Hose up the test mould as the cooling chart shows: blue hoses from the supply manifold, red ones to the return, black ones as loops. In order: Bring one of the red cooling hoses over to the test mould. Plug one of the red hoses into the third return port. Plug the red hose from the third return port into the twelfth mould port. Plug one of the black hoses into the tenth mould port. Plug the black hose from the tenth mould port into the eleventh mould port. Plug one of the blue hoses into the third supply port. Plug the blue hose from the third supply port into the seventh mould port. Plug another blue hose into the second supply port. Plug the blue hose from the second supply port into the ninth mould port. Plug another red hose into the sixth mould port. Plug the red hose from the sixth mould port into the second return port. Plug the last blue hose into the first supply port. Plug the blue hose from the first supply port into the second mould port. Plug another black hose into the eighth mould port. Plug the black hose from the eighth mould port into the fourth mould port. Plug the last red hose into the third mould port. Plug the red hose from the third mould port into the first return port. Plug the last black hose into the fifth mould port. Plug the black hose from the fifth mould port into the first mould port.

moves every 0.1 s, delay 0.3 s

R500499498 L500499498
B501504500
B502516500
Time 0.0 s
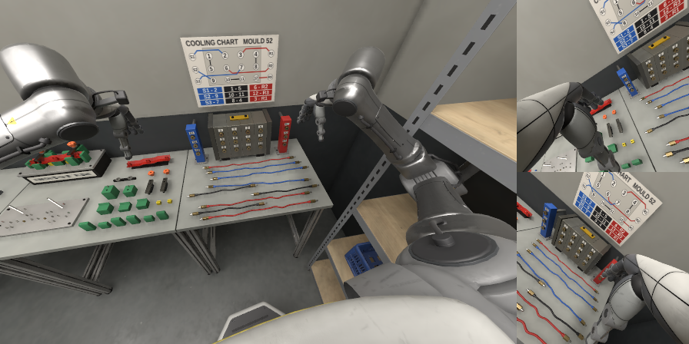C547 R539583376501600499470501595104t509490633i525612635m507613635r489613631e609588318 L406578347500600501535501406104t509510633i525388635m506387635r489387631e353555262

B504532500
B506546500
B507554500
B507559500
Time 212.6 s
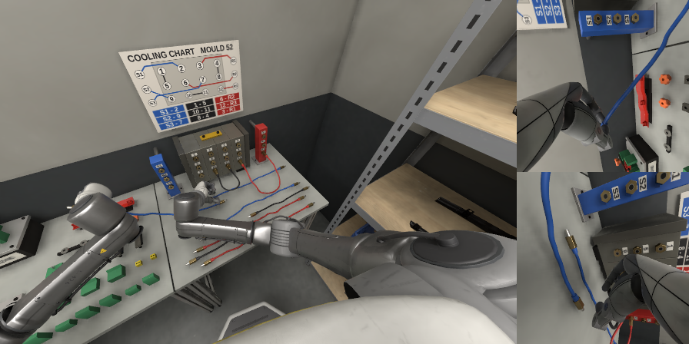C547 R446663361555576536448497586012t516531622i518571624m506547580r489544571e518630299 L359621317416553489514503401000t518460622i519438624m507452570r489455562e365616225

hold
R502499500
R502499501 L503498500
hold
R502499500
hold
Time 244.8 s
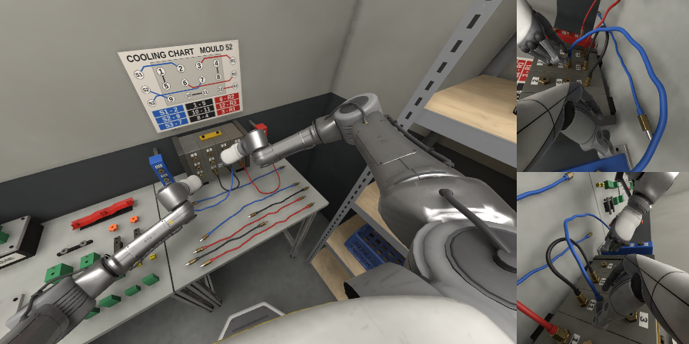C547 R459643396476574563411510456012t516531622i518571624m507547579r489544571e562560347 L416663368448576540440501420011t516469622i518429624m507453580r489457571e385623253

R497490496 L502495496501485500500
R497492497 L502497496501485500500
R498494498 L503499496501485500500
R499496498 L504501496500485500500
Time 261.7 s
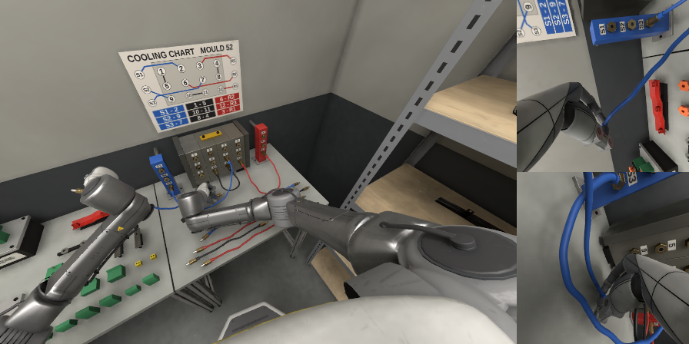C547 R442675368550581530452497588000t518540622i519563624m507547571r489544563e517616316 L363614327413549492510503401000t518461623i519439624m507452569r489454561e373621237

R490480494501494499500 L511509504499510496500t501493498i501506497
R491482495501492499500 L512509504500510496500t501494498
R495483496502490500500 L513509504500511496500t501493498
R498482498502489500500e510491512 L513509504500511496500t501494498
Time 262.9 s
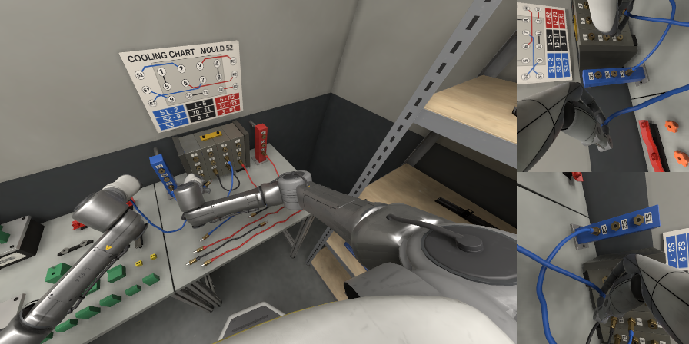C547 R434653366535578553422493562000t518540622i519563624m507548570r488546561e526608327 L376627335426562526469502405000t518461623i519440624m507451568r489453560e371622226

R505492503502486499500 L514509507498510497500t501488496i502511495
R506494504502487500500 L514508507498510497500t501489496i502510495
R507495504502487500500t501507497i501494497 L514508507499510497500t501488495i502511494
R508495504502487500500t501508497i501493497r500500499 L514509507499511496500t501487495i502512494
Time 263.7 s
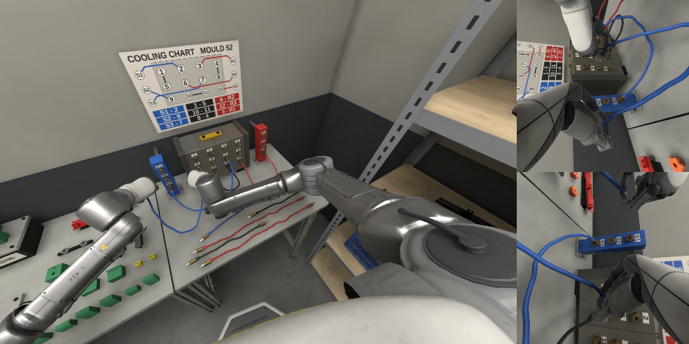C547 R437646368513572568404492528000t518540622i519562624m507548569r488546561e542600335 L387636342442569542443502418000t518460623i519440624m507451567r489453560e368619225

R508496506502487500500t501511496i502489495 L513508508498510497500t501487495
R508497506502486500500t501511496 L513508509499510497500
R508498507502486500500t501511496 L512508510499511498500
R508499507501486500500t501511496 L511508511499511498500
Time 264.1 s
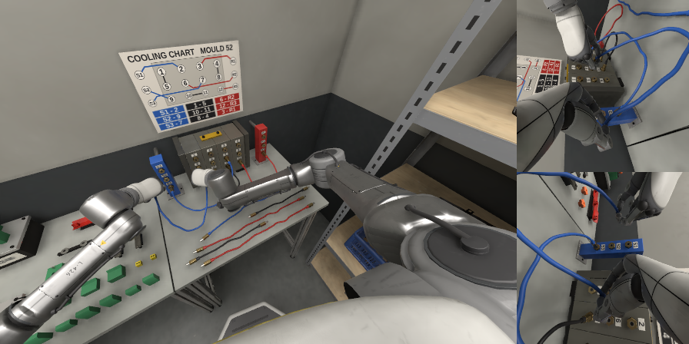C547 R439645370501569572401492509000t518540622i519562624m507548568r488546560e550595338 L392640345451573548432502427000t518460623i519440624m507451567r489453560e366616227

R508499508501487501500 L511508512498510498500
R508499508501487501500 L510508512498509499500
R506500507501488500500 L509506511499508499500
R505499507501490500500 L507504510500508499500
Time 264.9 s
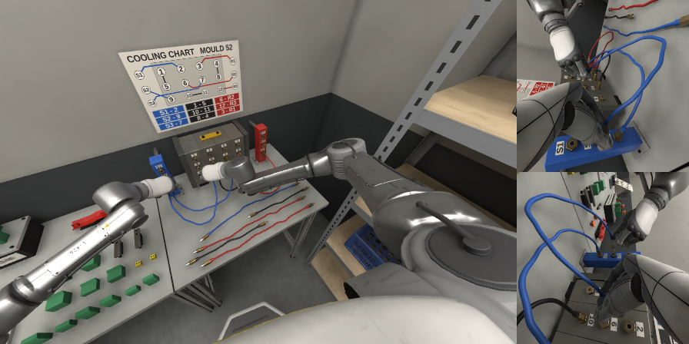C547 R443645376475566571404492474000t518540622i519562624m507548568r488546560e562587340 L400647355467576556415503447000t518460623i519440624m507451567r489453560e363609236

Rr500500501 Lt501494498i501506498m500500501
Li501506497r500500501
Lm500501502r500501501
hold
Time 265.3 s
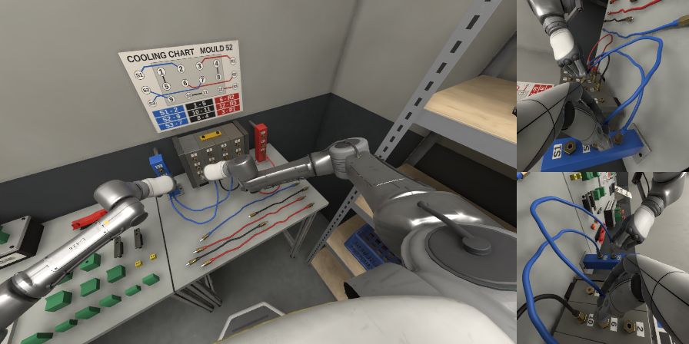C547 R443645377472566570405492470000t518540622i519562624m507548568r488546560e564587340 L401647356469577556414503449000t518460623i520439624m507451567r489453560e362607237

hold
L501498500501499501500
L501498501501498501500
L501497501501497501500
L500497501
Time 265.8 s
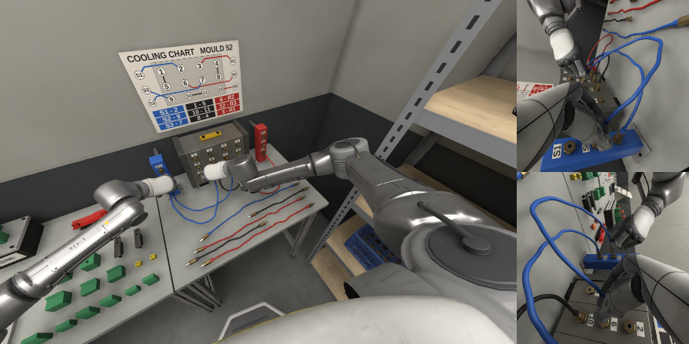C547 R443645377472566569405492470000t518540622i519562624m507548569r488546561e564587340 L401647356469577556414503449000t518461623i519439624m507452569r489454561e362607237

L500497500501499500500
hold
hold
hold
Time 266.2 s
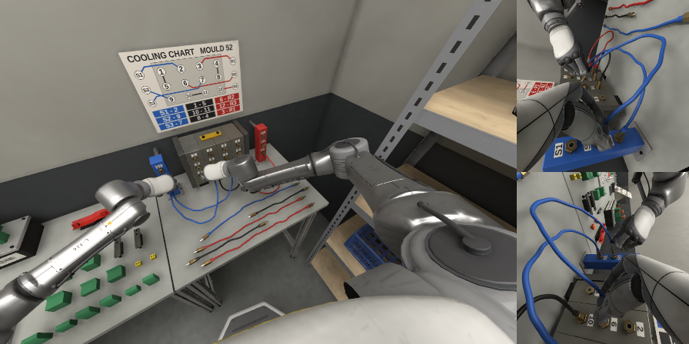C547 R443645377472566569405492470000t518540622i519562624m507548569r488546561e564587340 L400647357467576556416503446000t518461623i519439624m507452569r489454561e363609237

hold
L501500500
L500500501
hold
L500499500
L500499500
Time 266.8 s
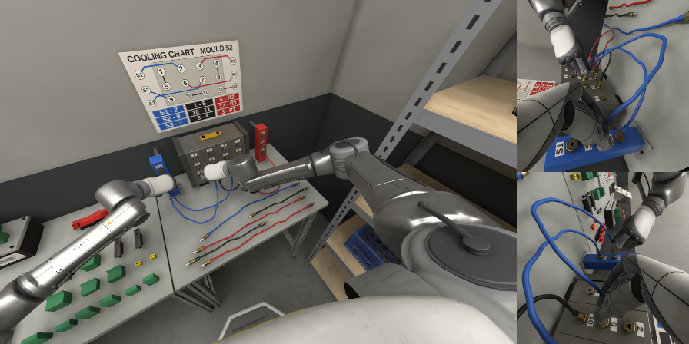C547 R443645377472566569405492470000t518540622i519562624m507548569r488546561e564587340 L400647357467576556416503446000t518461623i519439624m507452569r489454561e363609237

hold
L501499501
L500499501
L500498501
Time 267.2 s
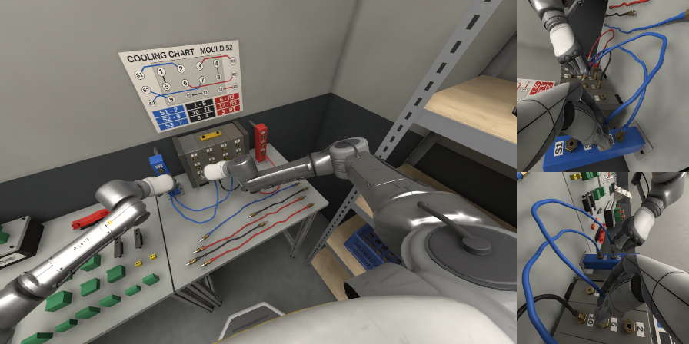C547 R443645377472566569405492470000t518540622i519562624m507548569r488546561e564587340 L400647357467576556416503446000t518461623i519439624m507452569r489454561e363609238

L500498501
L500499501
L500499501
L499499502
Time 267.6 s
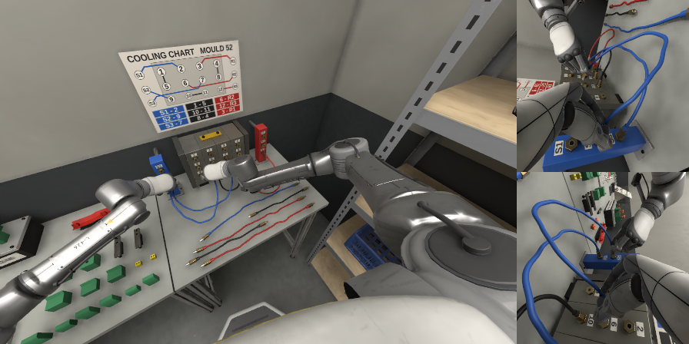C547 R443645377472566569405492470000t518540622i519562624m507548569r488546561e564587340 L399647358467576556416503446000t518461623i519439624m507452569r489454561e363609238

L499499502t501492497i501507497
L501499499t501491497i501509496m500499499
Lt501490497r500499499
Lt501490496
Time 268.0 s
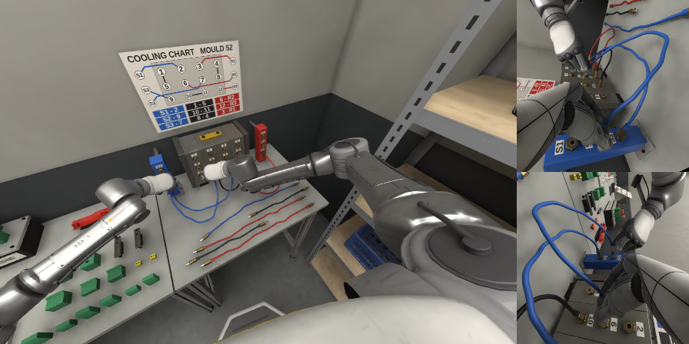C547 R443645377472566570405492470000t518540622i519562624m507548569r488546561e564587340 L399647359467576556416503446000t518461623i519439624m507452569r489454561e363609239

Lt501490496
Lt501490496
hold
Lt501492497i502508496m500500499
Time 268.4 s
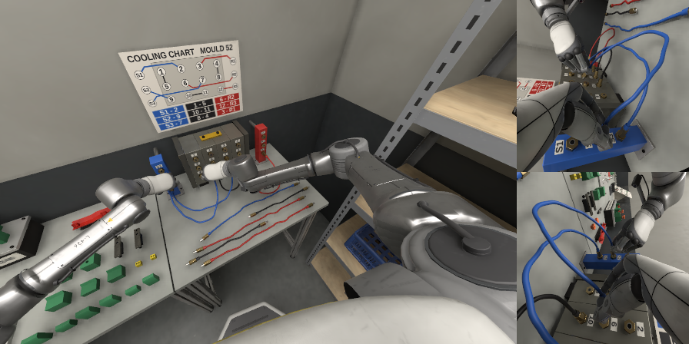C547 R443645377472566569405492470000t518540622i519562624m507548569r488546561e564587340 L399647359467576556416503446000t518460623i519440624m507451568r489453561e363609239

Lt501494497i501506497
Lt501493497i501507497m500500501r500501501
L501499500t501489496i502510495
L500500501t501487495i502512494m500500501
L499500502t502486494i503513493r500499499
Lt502483494i503515492m500500499
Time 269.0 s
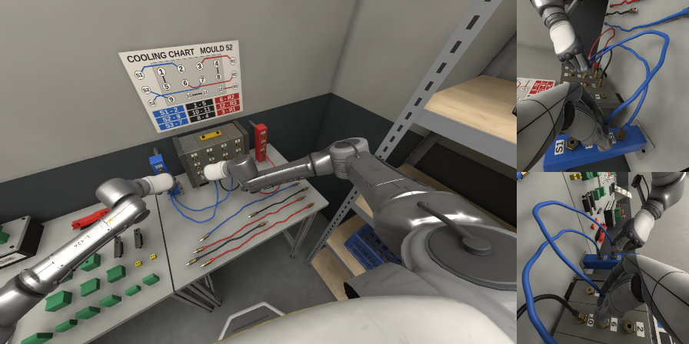C547 R443645377472566569405492470000t518540622i519562624m507548569r488546561e564587340 L399647359467576556416503446000t518461623i519440624m507451568r489454561e363609239

L498499503t502481492i503517490
L498500503t502479491i501519488
L499499503t503477489i502521486
L500499503t503474488i503523485
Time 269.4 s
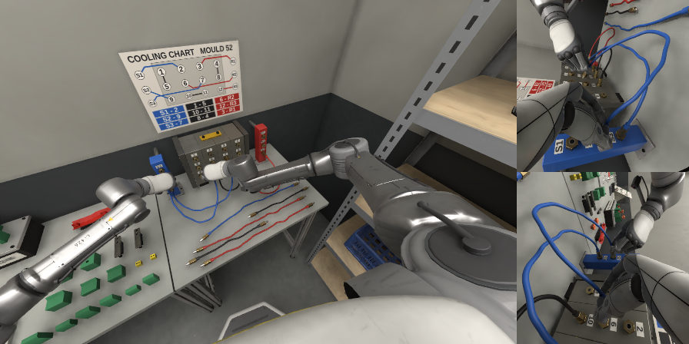C547 R443645377472566570405492470000t518540622i519562624m507548569r488546561e564587341 L399647360467576556416503446000t518460623i522440624m507451568r489453560e363608239

L499499503t503474487
L498499504t503474487
L498500504t503474487
L497500505t503474487
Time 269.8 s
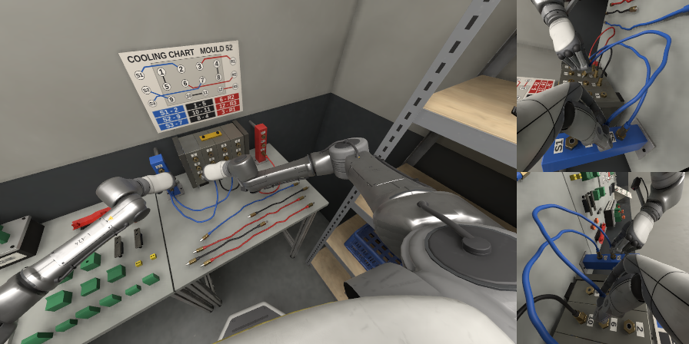C547 R443645377472566570405492470000t518540622i519562624m507548569r488546561e563587341 L398647360467576556416503446000t518460623i519441624m507451568r489453560e363608240

L497500505t503475488
L497500506t503475488
L496500507t503475488
L495500508t503475488
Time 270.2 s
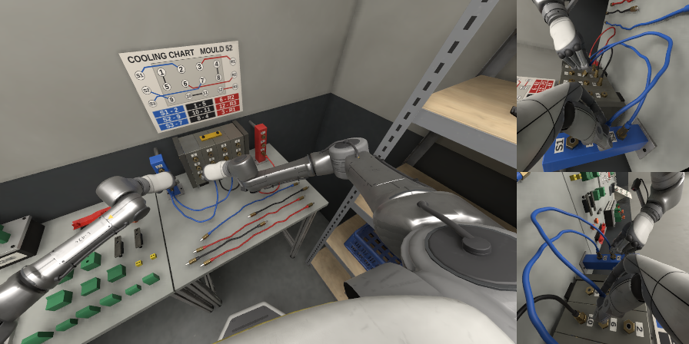C547 R443644377472566570405492470000t518540622i519562624m507548569r488546561e563587341 L398647361467576556416503446000t518460623i520442623m507451568r489453560e363608241

Lt503475488
L494500509t503475488
L494501510t503475488
L493501510t503475488
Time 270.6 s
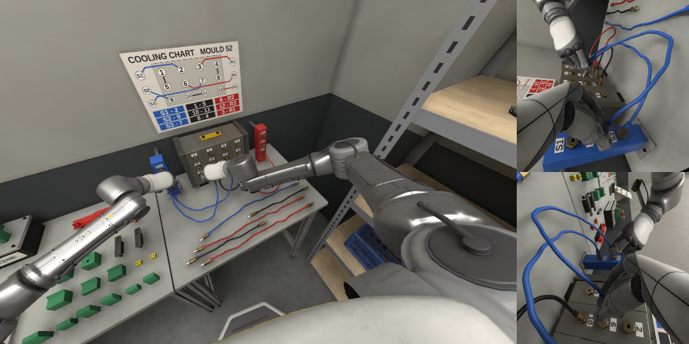C547 R443644378472566570405492470000t518540622i519562624m507548569r488546561e563587342 L398647362467576556416503446000t518460622i520442623m507451568r489453560e363608242

L500500501500500500500t503475489
L499501500t503475489
Lt503475488
Lt503475488
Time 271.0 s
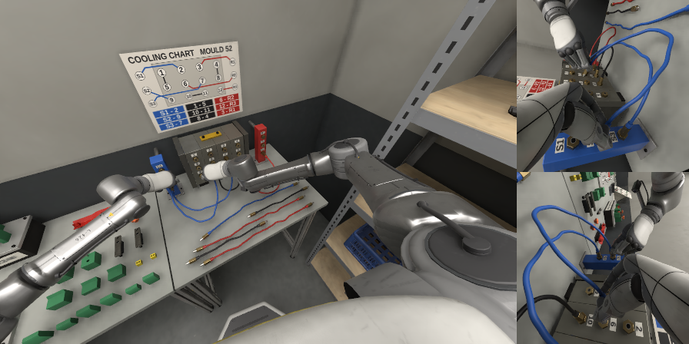C547 R443644378472566570405492470000t518540622i519562624m507548569r488546561e562587342 L397646363467576556416503446000t518460622i520442623m507451568r489453560e362607243

Lt503476488
Lt503476488
Lt503475488
Lt502477489i504521486
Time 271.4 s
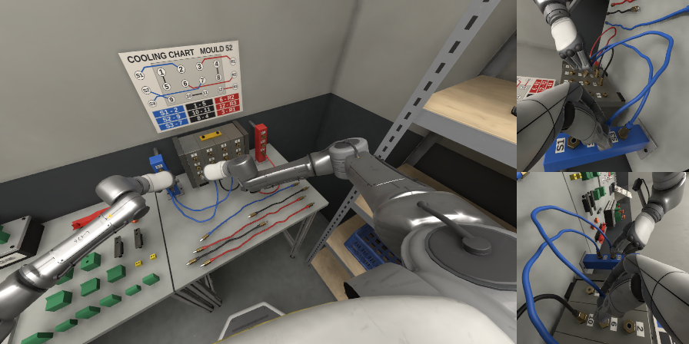C547 R443645377472566570405492470000t518540622i519562624m507548569r488546561e563587341 L398646361467576556416504446000t518459622i520442624m507451568r489453560e363607241

L499502500500499501500t501488495i502511494
Lt500501500i500501500
L500503499i500499500
L500503498500500500500t500501500
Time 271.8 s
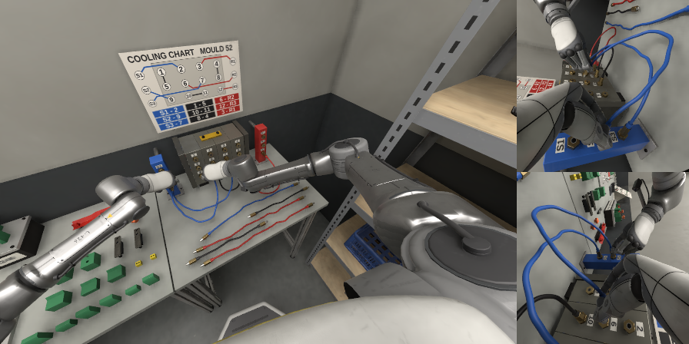C547 R443645377472566570405492470000t518540622i519562624m507548569r488546561e563587341 L398646361467576556416503446000t518460622i520441624m507451568r489453560e363607241

L499504498t500501500i500498500
L499503498t500502500i500498500
L500503498t499506500i499495500m500500501r500501501
Lt499506500i499494499m500501506r500502505
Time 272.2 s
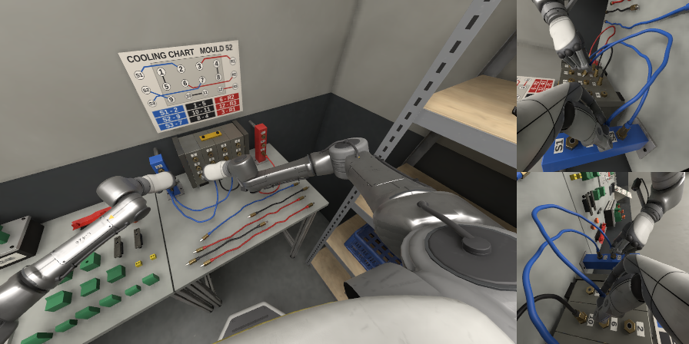C547 R443645377472566569405492470000t518540622i519562624m507548569r488546561e564587340 L398647361467576556416503446000t518461622i520440624m507451568r489453560e363608240

Lt500504500r500503507
Lt500499500i499498500m499500506r500502507
Li500501500m499500506r500501506
Lm500500502
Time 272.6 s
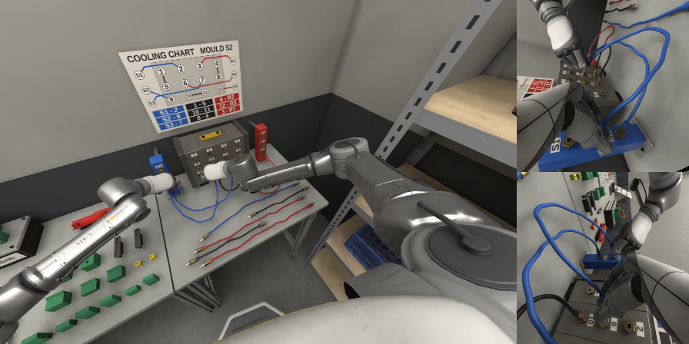C547 R443645377472566569405492470000t518540622i519562624m507548569r488546561e564587340 L398648360466576556416503446007t517466622i519434623m507452571r489455563e364609240

Li500500501m500501505
Lt500497500i500503500r500500501
Lt501495500i501505500m500500503
L500500499i501506500
Lt501495500i501505500
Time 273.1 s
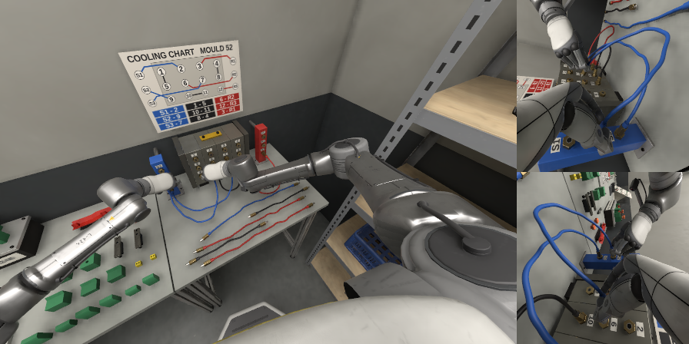C547 R443645377472566569405492470000t518540622i519562624m507548569r488546561e564587340 L398648360466576556416503446006t517465622i518433624m507453577r489456571e364609240

Lt500499500i500501500
L501499499t500496498i500505497m500500499r500500499
Lt501492497i501509495m500500496r500500497
Lt501491497
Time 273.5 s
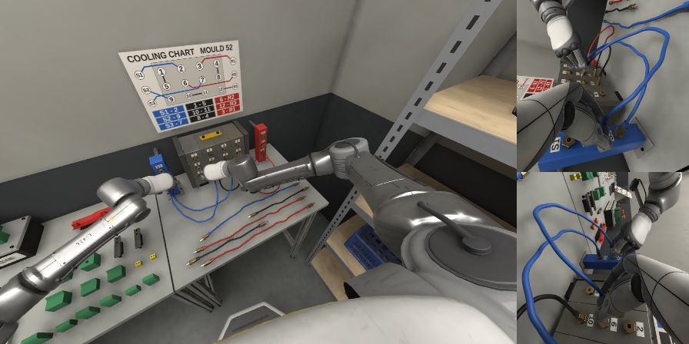C547 R443645377472566569405492470000t518540622i519562624m507548569r488546561e564587340 L398648360466576556416503446000t518461623i519437625m507453580r489456571e364609240

Lt500494498i501506497m500500497r500500497
Lt500496499i501504498m500500497r500500497
Lm500500497r500500497
Lt501492497i502508496m500500497r500500497
L501498499t501489496i502511495m500500497r500499497
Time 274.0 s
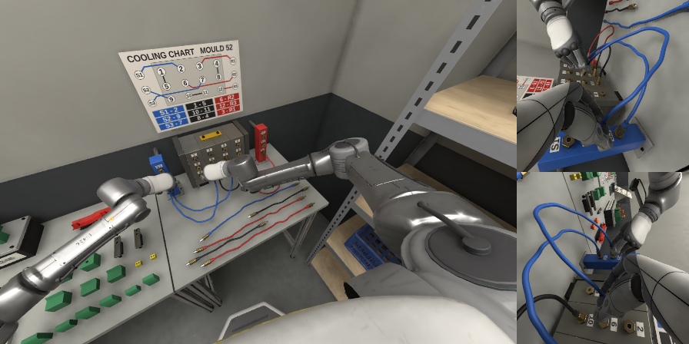C547 R443645377472566569405492470000t518540622i519562624m507548569r488546561e564587340 L398648360466576556416503446000t518460622i519438624m507453576r489456568e364608240

Lt501489496m500500497r500499497
L501497499t501490497m500500497r500499497
L501498500t501490497m500500497r500499498
L501498501t501489496m500499498
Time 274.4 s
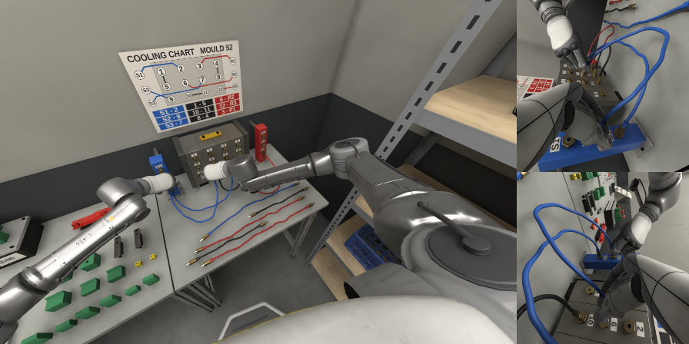C547 R443645377472566569405492470000t518540622i519562624m507548569r488546561e564587340 L398648360466576556416503446000t518460622i520438624m507453572r489456564e364608240

L500499502t501489496m500499498r500499499
Lt501488496i502512494m500499499r500499499
L499498503t501486495i502514493
L498499504t502484493i503516491
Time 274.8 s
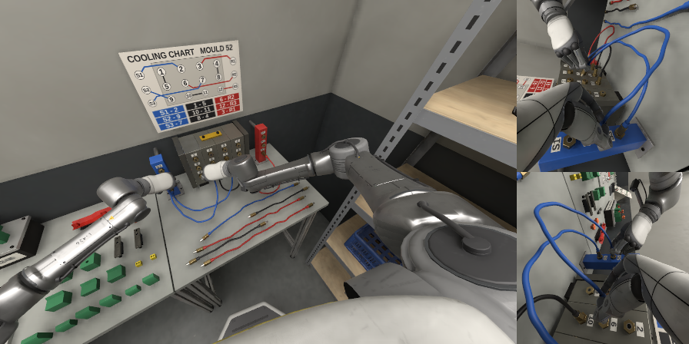C547 R443645377472566570405492470000t518540622i519562624m507548569r488546561e564587340 L398648361467576556416503446000t518460622i520438624m507452569r489455561e363608240

Lt502481492i503519489
L498499505t502479491i502520488
L498498506t503477491i501522487
Lt502477491
